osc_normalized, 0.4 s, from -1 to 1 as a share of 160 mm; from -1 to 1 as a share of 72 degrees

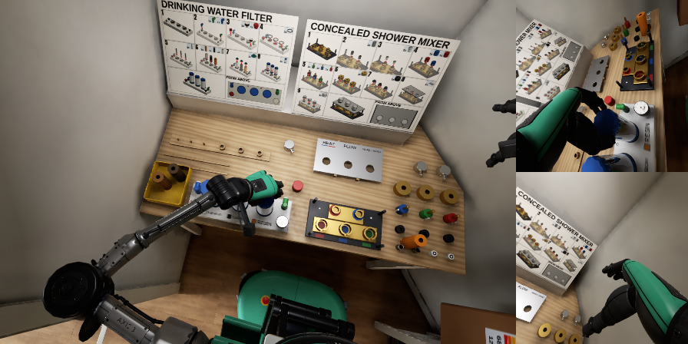R 584 -208 466, 21 0 -98, 98 0 21, 96, tips 15 -12 123, 21 106 124, 4 106 125, -13 107 122, -28 104 102. L 405 232 173, 0 0 -100, -66 75 0, 48, tips 16 -15 124, 24 -78 125, 6 -78 125, -10 -43 56, -22 -42 51. Base. Camera 204 191 1023, 30 9 -95, 25 -97 -1

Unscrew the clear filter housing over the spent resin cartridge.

[0.000, 0.000, 0.000, 0.000, 0.000, 0.000, -1.00, 0.000, 0.000, 0.000, 0.000, 0.000, 0.000, 0.000, 0.000, 0.000, 0.000, 0.000, 0.000, 0.000, 0.000, 0.000, -0.002, 0.002, -0.003, 0.004, 0.003, 0.495, 0.32, 0.000, 0.000, 0.000, -0.003, 0.007, -0.001, 0.000, 0.000, 0.000, 0.000, 0.000, 0.000, 0.000, 0.000, 0.000, 0.000, 0.000, 0.000]
